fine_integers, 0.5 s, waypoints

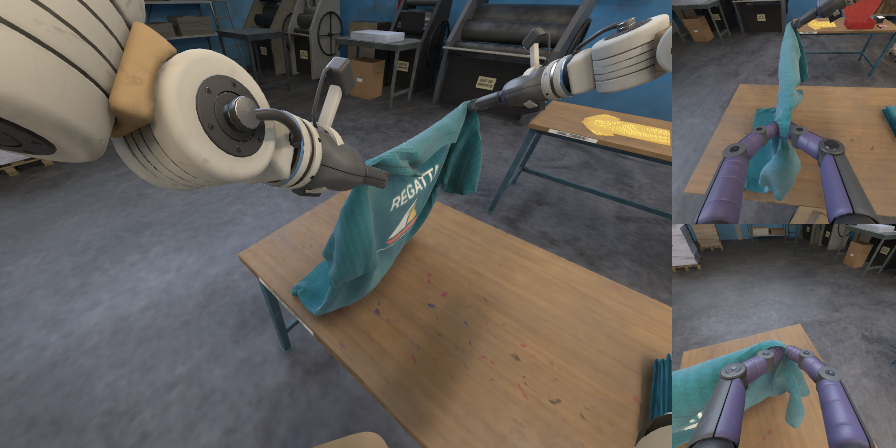R 583 -453 479, 85 16 -51, 19 -98 0, 0, tips 0 -8 147, 0 7 149. L 385 -138 478, 53 -67 -51, -79 -62 0, 0, tips 0 5 147, 0 -9 148. Base. Head -14 42. Camera 99 -23 657, 72 -18 -67, -24 -97 0
58345,-45269,47907,-26362,-2467,-15094,0,0,-769,14661,0,749,14857,38465,-13833,47774,21714,-10557,12328,0,0,529,14673,0,-949,14782,0,0,0,-2447,7315

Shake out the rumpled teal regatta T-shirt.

58242,-45294,46459,-26354,-2461,-15106,0,0,1892,13073,0,-3337,12071,38354,-13860,46301,21715,-10562,12339,0,0,-2142,13038,0,2912,12218,-37,-25,-2,-2447,7312
